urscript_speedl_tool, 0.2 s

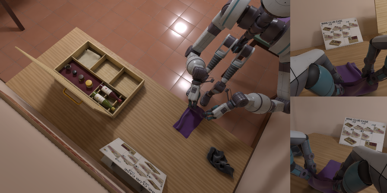R 470 1282 495, 24 89 -38, -59 -18 -79, 0, tips 21 47 155, 30 63 155, 5 60 154. L 547 1282 435, -44 89 12, 59 18 79, 0, tips 21 -46 154, 29 -64 155, 5 -61 154. Base. Camera 2197, 7 91 40, 100 -8 0

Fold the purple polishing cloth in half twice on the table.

speedl(in_tool([0.006, 0.068, -0.023, 0.47, 0.04, 0.22]), a=5) # right
rq_move(255) # right
set_thumb([0.000, 0.000, 0.000]) # right
set_index([0.000, 0.000, 0.000]) # right
set_middle([0.000, 0.000, 0.000]) # right
speedl(in_tool([0.014, -0.063, -0.014, -0.49, -0.02, -0.22]), a=5) # left
rq_move(255) # left
set_thumb([0.000, 0.000, 0.000]) # left
set_index([0.000, 0.000, 0.000]) # left
set_middle([0.000, 0.000, 0.000]) # left
set_base([0.000, 0.000, 0.00])
